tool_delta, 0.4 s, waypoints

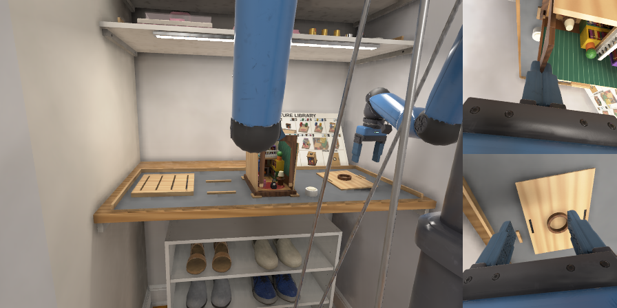R 514 208 895, -1 100 8, -99 0 -15, 76. L 158 110 782, 53 84 7, -13 0 99, 4. Base. Camera 328, 1 22 98, 100 -2 0

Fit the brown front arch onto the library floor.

R500500500500500500499 L504500505500500500498 B500500500
